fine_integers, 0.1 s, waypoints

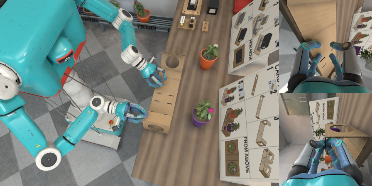R 526 -176 101, 100 -1 0, 0 69 -72, 0, tips 0 -6 122, 8 0 122, 0 8 123, -7 0 122. L 552 46 27, 75 -17 -64, 60 59 54, 36, tips 0 25 123, 24 0 123, 0 -24 123, -25 0 123. Base. Camera 647 -459 883, -19 43 -88, 96 26 -8
52628,-17607,10132,-6223,14841,-6330,1,0,-580,12240,773,0,12175,0,761,12285,-662,0,12241,55226,4599,2670,10990,20063,2962,3601,0,2516,12338,2393,0,12282,0,-2425,12281,-2491,0,12329,0,0,0

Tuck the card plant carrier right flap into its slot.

52701,-17585,10062,-6252,14830,-6381,0,-300,2319,9742,-2780,-200,8376,-500,-3037,8678,3338,-200,7541,55269,4620,2273,10908,19968,2993,3698,0,2556,12295,2509,0,12332,0,-2515,12319,-2501,0,12325,11,-5,5
